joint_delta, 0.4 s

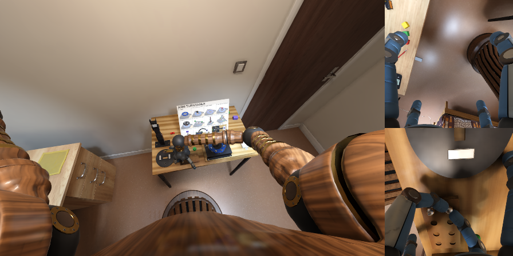R joints 29 47 -113 95 44 -77 128, 472 25 13, 0 0 -100, 68 -73 0, 9, tips 0 -15 162, 127 0 171, 0 14 161, -127 0 172. L joints 40 89 94 130 -87 -89 -9, 0 674 421, 0 -1 -100, 95 -32 1, 195, tips 0 110 179, 110 0 179, 0 -110 179, -110 0 179. Torso joints 517. Base. Camera 105 -6 988, 54 -7 -84, -13 -99 0

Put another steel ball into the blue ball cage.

R517513503535509482493491t500504496i491500505m500492495r507500504 B500500500
